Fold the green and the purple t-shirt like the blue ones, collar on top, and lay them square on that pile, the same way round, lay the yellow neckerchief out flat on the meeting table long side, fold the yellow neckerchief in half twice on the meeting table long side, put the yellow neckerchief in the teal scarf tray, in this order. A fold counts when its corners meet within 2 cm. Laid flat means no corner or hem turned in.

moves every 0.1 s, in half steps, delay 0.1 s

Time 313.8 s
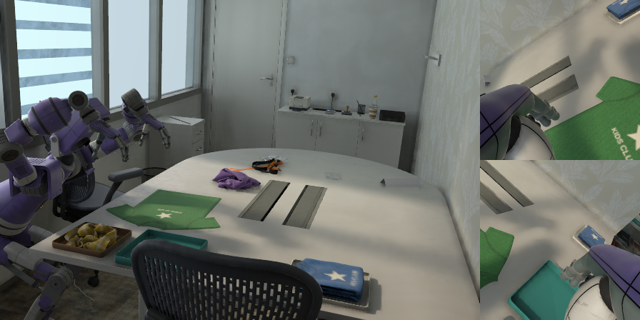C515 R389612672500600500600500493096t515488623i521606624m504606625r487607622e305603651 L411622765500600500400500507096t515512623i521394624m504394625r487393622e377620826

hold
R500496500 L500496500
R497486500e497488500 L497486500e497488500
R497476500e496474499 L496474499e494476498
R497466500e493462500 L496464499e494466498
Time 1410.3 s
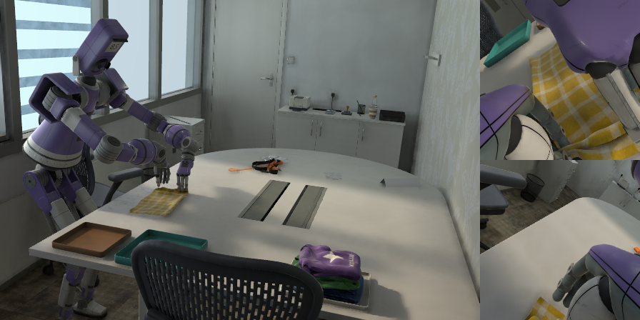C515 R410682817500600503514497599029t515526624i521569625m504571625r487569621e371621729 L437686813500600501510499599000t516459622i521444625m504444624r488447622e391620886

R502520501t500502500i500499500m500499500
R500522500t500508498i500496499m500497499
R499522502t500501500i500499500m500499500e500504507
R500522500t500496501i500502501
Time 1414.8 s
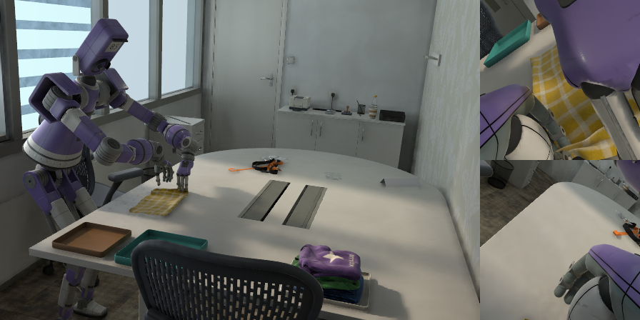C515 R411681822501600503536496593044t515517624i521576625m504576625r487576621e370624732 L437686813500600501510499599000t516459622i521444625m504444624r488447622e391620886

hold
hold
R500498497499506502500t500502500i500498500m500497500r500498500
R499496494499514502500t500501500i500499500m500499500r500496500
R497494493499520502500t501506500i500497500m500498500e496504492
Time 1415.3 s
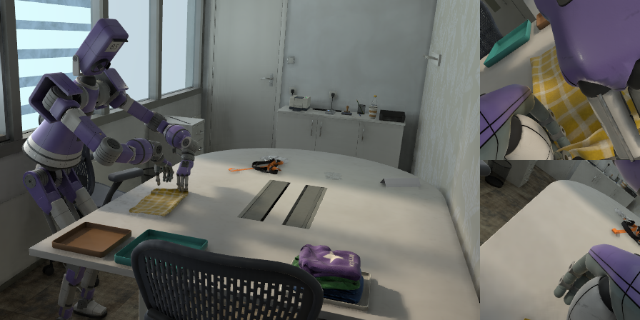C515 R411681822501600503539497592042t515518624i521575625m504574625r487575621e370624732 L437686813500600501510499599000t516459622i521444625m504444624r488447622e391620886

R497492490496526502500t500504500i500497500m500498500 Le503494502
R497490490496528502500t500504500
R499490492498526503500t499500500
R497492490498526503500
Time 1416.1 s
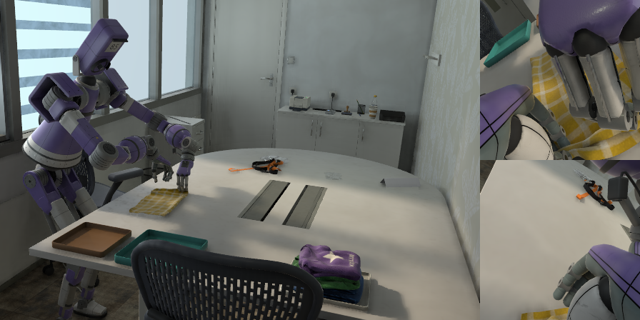C515 R410677817497600499572503570035t515522624i521572625m504572625r487572621e366628731 L436686813500600501510499599000t516459622i521444625m504444624r488447622e391619886

R496490492496526502500
R497492490498526503500
R498492489498526503500
R499492492496522502500
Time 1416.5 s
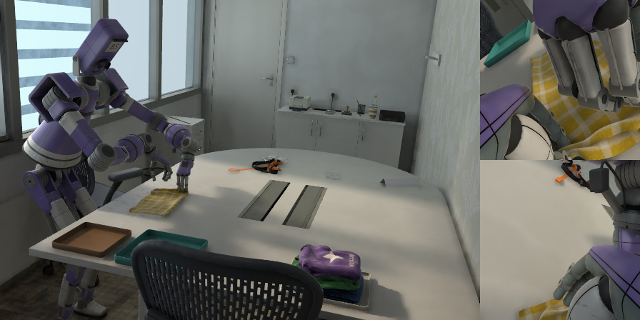C515 R409675815495600498584506553035t515522624i521572625m504572625r487572621e364631732 L437686813500600501510499599000t516459622i521444625m504444624r488447622e391619886

R498494496497516500500
R498496496500510500500
hold
hold
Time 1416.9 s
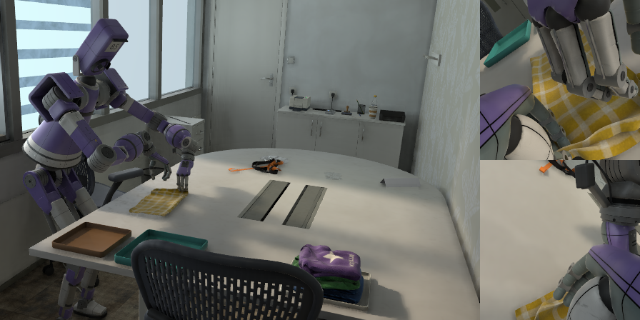C515 R408674814494600498590507544035t515522624i521572625m504572625r487572621e363632734 L437686813500600501510499599000t516459622i521444625m504444624r488447622e391619886

hold
R503502502500492500500t500505500i500495500m500495500r500495500
R505502503500484500500
R505502503500478500500i500496500m500496500r500496500e513484489
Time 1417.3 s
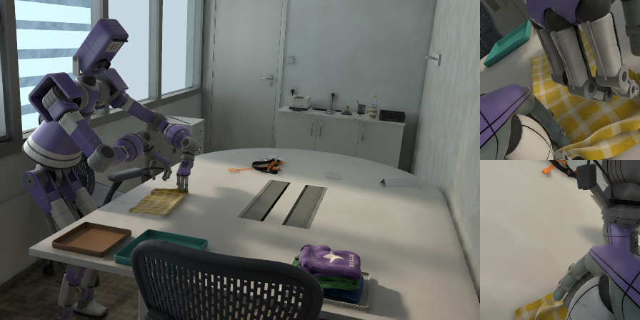C515 R409674814494600497588507546033t515523624i521570625m504571625r487571621e364632733 L436686813500600501510499599000t516459622i521444625m504444624r488447622e391619886

R507502505501472498500t500503500
R508502503502468497500t501507498i500496499m500498499
R506504502504468498500t500501500i500499500m500499500
R506506502503470500500i500501500
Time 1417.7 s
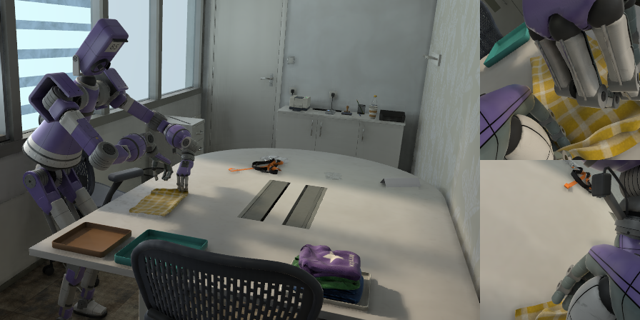C515 R410675815496600497575505565020t516530623i521565625m504566625r487567621e366629731 L437686813500600501510499599000t516459622i521444625m504444624r488447622e391619886

R505508503503470500500
R508508503501470498500
R508508503501470498500t500499500
R506508502503470500500
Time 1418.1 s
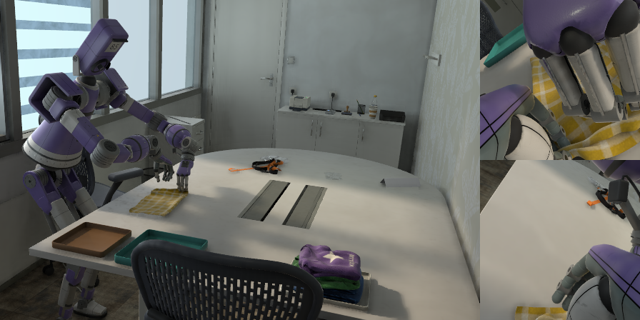C515 R411676816497600497561504579023t515528624i521566625m504566625r487567621e368626729 L437686813500600501510499599000t516459622i521444625m504444624r488447622e391619886

R504510501503468500500
R503512500503468500500e513482499
R504512501504470498500e513484502
R504512501502472497500
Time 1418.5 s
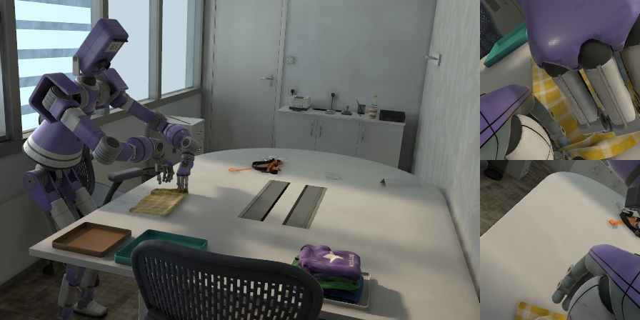C515 R413679816499600499537501593024t515527624i521567625m504566625r487567621e371622729 L437686813500600501510499599000t516459622i521444625m504444624r488447622e391619886

R504512501501474498500
R504516501502482501500
R503522500500490500500
R503526500500492500500
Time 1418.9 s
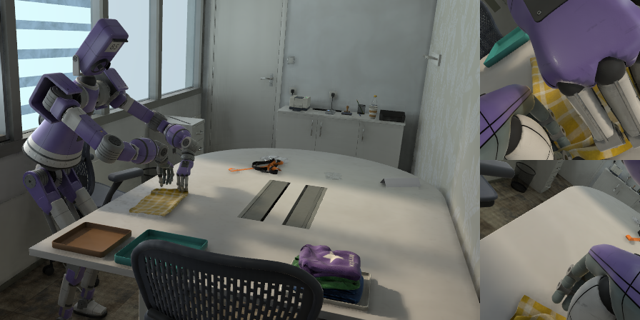C515 R414682816500600500522500597024t515527624i521567625m504566625r487567621e372621730 L436686813500600501510499599000t516459622i521444625m504444624r488447622e391619886

R503526500500492500500
R503524500500492500500
R503518500500494500500
R503510500
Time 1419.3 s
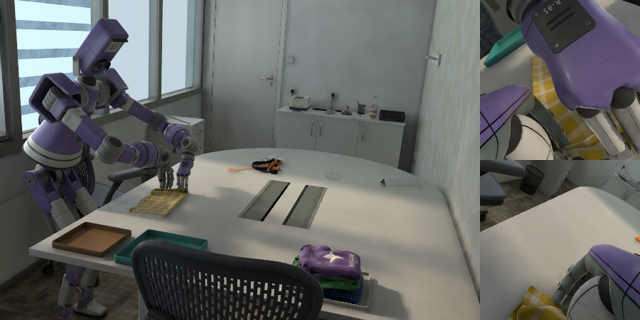C515 R414688816500600500515500599024t515527624i521567625m504566625r487567621e372622733 L437686813500600501510499599000t516459622i521444625m504444624r488447622e391619886

hold
hold
Rt500502500i500498500m500497500r500498500
Rt500504500i500496500m500495500r500495500
Rt500504500m500495500
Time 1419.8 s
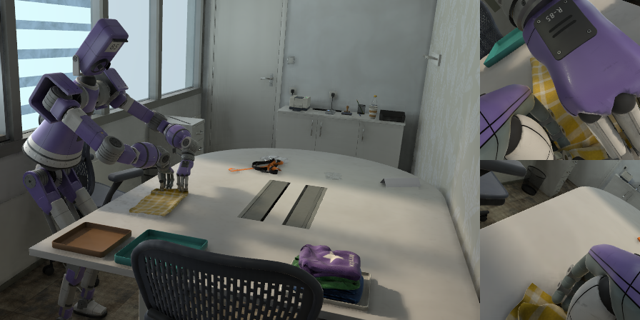C515 R414688816500600500515500599023t515528624i521566625m504565625r487567621e372623734 L437686813500600501510499599000t516459622i521444625m504444624r488447622e391619886

Rt500504500i500496500m500495500r500495500
Rt500504500i500496500m500495500r500495500
Rt500504500i500496500m500494500r500495500
Rt500504500i500496500m500494500r500495500
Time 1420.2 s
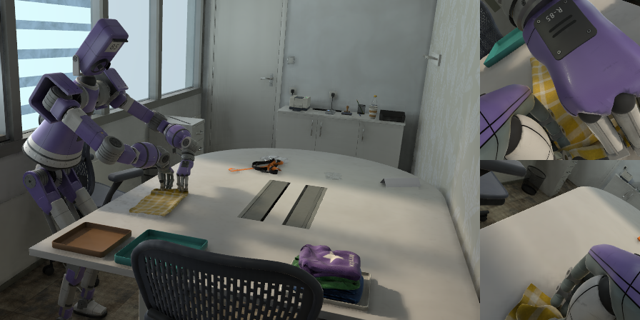C515 R414688816500600500515500599011t515533624i521560625m504558626r487559621e372623734 L437686813500600501510499599000t516459622i521444625m504444624r488447622e391619886

Rt500504500i500496500m500494500r500495500
Rt500504500i500495500m500494499r500495500
Rt500504500i500495500m500494499r500495500
Rt500504500i500495500r500495500
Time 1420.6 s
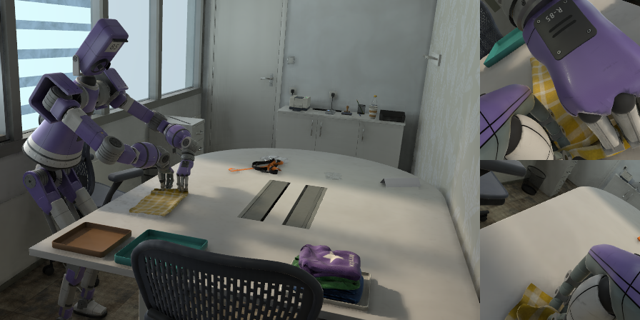C515 R414688816500600500515500599001t515538624i521556625m504551626r487554622e372623734 L437686813500600501510499599000t516459622i521444625m504444624r488447622e391619886

Rt500505500i500495500r500495500
Rt500507500i500494499
Rt500508499i500494498m500497499
R498498499t500509497m500496499 L500496497
